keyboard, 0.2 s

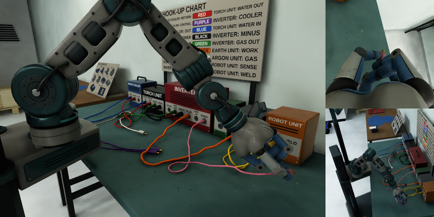R 295 303 464, 69 70 -17, -24 -1 -97, 12, tips 0 -10 155, -12 0 129, 0 21 158, 23 0 97. Base. Camera 391, -1 28 96, 100 2 0

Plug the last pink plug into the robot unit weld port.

> d10 r7 w8 q6 x12
